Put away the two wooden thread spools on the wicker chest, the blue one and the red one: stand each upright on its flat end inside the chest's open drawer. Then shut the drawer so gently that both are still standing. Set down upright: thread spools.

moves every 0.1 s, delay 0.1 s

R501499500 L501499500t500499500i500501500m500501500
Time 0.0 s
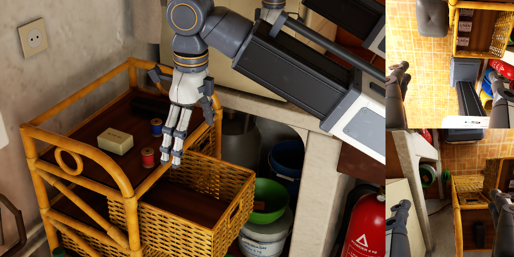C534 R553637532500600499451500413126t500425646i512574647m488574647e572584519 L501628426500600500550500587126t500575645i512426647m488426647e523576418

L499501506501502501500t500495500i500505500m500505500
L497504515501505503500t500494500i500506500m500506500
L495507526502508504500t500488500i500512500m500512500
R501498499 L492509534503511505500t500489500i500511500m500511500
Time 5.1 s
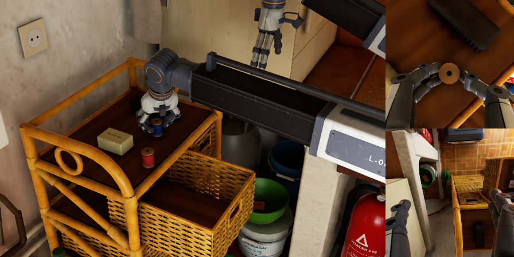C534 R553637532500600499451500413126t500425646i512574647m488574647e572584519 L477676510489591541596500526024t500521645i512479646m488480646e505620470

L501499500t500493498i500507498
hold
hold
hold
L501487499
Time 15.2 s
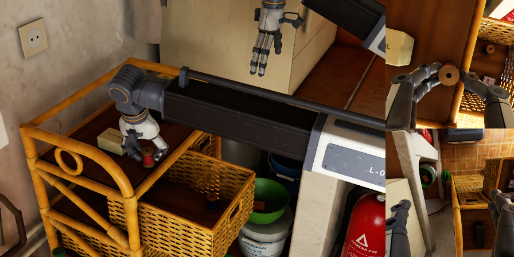C534 R553637532500600499451500413126t500425646i512574647m488574647e572584519 L474676477510595529594500467024t500521645i512480646m488480646e490618448

hold
L502486499
L503475498
L508471497
L515474494501500500500
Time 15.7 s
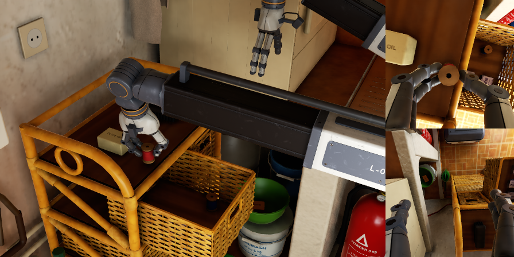C534 R552637532500600499451500413126t500425646i512574647m488574647e572584519 L474671476510595529594500467024t500521645i512480646m488480646e490613448

L526482490
L536490486501501500500
L545497483502503499500
L549501482501507499500
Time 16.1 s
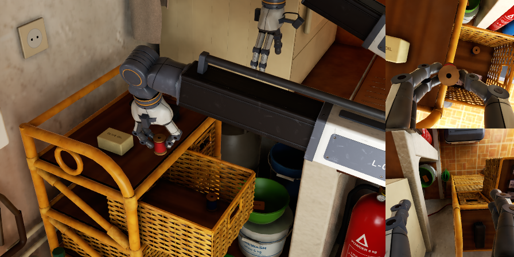C534 R553637532500600499451500413126t500425646i512574647m488574647e572584519 L484663473510595530594501466024t500521645i512480646m488480646e500607443

L544504486500514500500
L536507491499520500500
L524515496498519500500
L514525498498515500500
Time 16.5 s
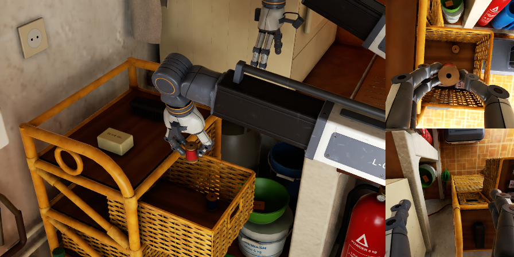C534 R553637532500600499451500413126t500425646i512574647m488574647e572584519 L502665467516595528586501450024t500521645i512480646m488480646e515610438

L507537499499510500500
L504544500
L502545500500502500500
L501540499
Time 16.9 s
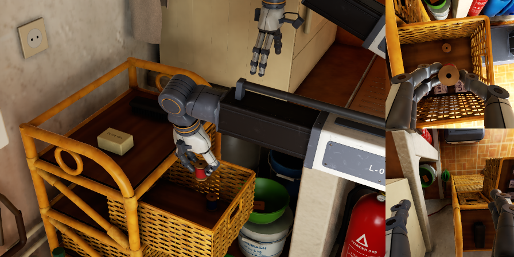C534 R553637532500600499451500413126t500425646i512574647m488574647e572584519 L506681466520595524577500437024t500521645i512480646m488480646e517622440

L500533499500500501500
L501524499
L501513500
hold
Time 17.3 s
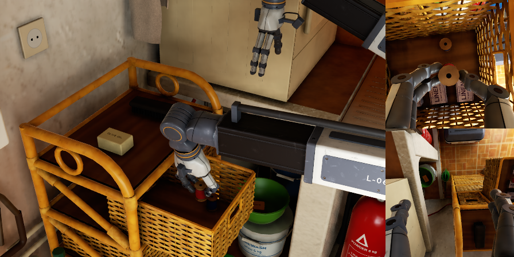C534 R553637532500600499451500413126t500425646i512574647m488574647e572584519 L506696466520595524577500436024t500521645i512480646m488480646e517634440

hold
hold
L501509499
L501521499
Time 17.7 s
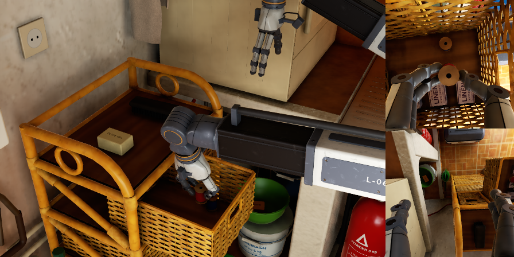C534 R553637532500600499451500413126t500425646i512574647m488574647e572584519 L506697466519595524577500436024t500521645i512480646m488480646e517635440

L500528500
L500530500
L501527500
L501521499
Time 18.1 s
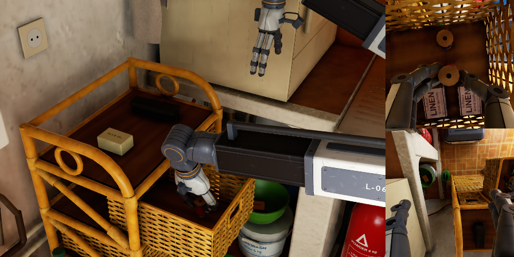C534 R553637532500600499451500413126t500425646i512574647m488574647e572584519 L506710466520595524577500436024t500521645i512480646m488480646e516645440

L501514500
L501510500
L500507500
L500505499t500494498i500504499m500503499
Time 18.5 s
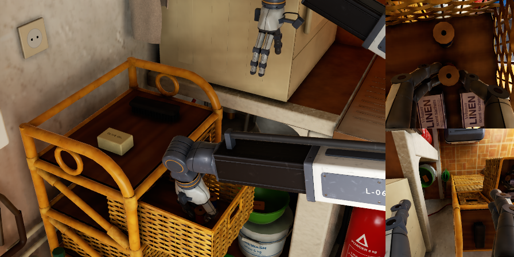C534 R553637532500600499451500413126t500425646i512574647m488574647e572584519 L506716466519595524577500436024t500521645i512480646m488480646e516651441

Lt500498500i500502500m500501500
L501501499t500501500i500499500m500499500
Lt500502500i500498500m500498500
Lt500503500i500497500m500496500
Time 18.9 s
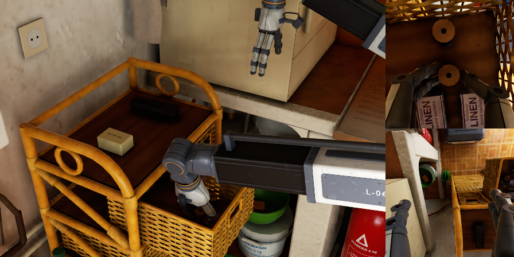C534 R553637532500600499451500413126t500425646i512574647m488574647e572584519 L506717466519595524577500436026t500522645i512478646m488480646e516652441

Lt500504500i500496500m500495500
Lt500508500i500492500m500491500
Lt500507500
hold
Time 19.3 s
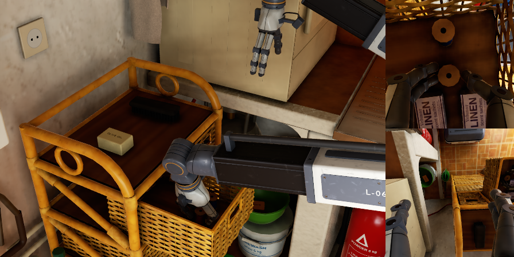C534 R553637532500600499451500413126t500425646i512574647m488574647e572584519 L506718466519595524577500436039t500528645i512473646m488473646e516653440

hold
Lt500501500
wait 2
R501505489t500508500i500495500m500495500 L501486500
R502512478501501500500t500512500i500491500m500491500 L501473500499500499500
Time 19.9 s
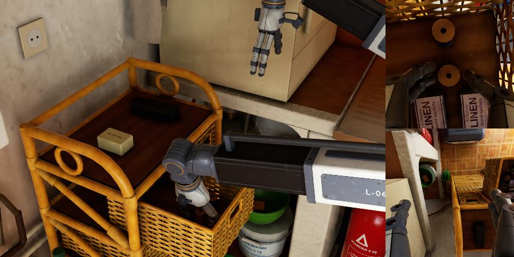C534 R553637532500600499451500413126t500425646i512573647m488573647e572584519 L506717466519595524577500436045t500532645i512470646m488470646e516653440

R502519467501502501500t500511500i500489500m500489500 L501460499
R501523459500502501500t500509499i500489499m500489499 L501452499500500500500
R502528451500502501500t500507500i500489500m500489500 L501446499
R502531447501503501500t500505500i500489500m500489500 L501445498
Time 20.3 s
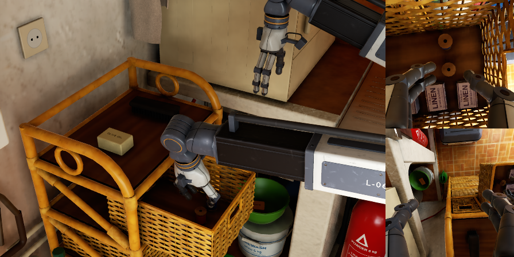C534 R553647517500600500449500414102t500440646i512559647m488559647e574591508 L506700466520595523577500436045t500532645i512470646m488470646e516640441

R501533444501503501500t500505500i500488500m500488500 L502450492
R500533444500503502500t500506500i500489500m500489500 L503457484
R499534445500503502500t500507500i500489500m500489500 L504460470
R499535446500503502500t500508500i500488500m500488500 L506461457
